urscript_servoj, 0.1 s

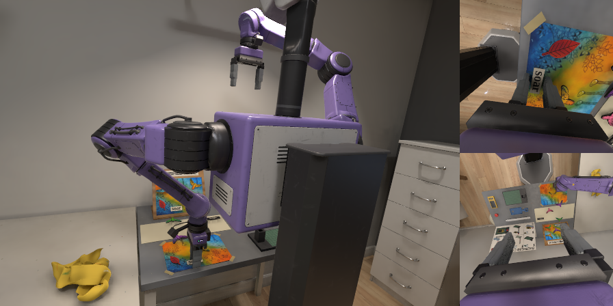R joints 154 19 75 80 94 140 -171, 355 -48 643, 0 0 -100, 0 100 0, 94. L joints 89 33 39 127 -110 -61 29, 272 142 14, 0 1 -100, 100 -7 0, 30. Torso joints 835. Base. Camera -390 379 560, 87 -45 -21, -44 -89 8
servoj([2.6890, 0.3372, 1.3169, 1.3951, 1.6472, 2.4419, -2.9862]) # right
rq_move(0) # right
servoj([1.5603, 0.5785, 0.6884, 2.2134, -1.9246, -1.0690, 0.5144]) # left
rq_move(174) # left
set_torso([0.835])
set_base([0.000, 0.000, 0.0000])

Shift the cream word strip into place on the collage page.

servoj([2.6885, 0.3381, 1.3168, 1.3958, 1.6472, 2.4413, -2.9859]) # right
servoj([1.6391, 0.5725, 0.7089, 2.2382, -1.8231, -1.0757, 0.4520]) # left
rq_move(92) # left
set_base([0.000, 0.000, 0.0002])
